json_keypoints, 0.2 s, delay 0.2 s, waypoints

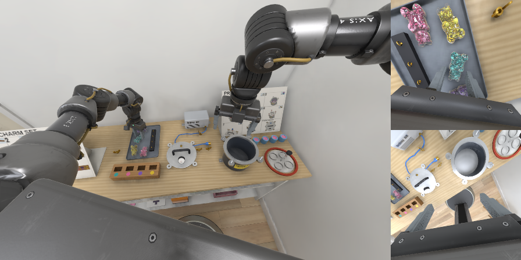R 456 -33 1135, 0 0 -100, 0 -100 0, 110. L 542 507 809, -17 3 -98, 17 98 0, 45. Base. Camera 125 20 1493, 62 16 -77, 25 -97 0
{"right": {"points": [455.8, -33.4, 1254.7, 455.8, 31.6, 1134.7, 455.8, -98.4, 1134.7]}, "left": {"points": [563.4, 503.7, 927.4, 548.1, 539.0, 809.2, 536.8, 475.2, 809.3]}, "base": [0.0, 0.0, 0.000]}

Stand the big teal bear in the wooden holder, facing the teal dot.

{"right": {"points": [455.7, -33.9, 1254.9, 455.7, 31.1, 1134.9, 455.7, -98.9, 1134.9]}, "left": {"points": [563.4, 503.8, 922.3, 548.4, 539.4, 804.1, 536.6, 475.7, 804.2]}, "base": [0.3, 0.0, 0.000]}
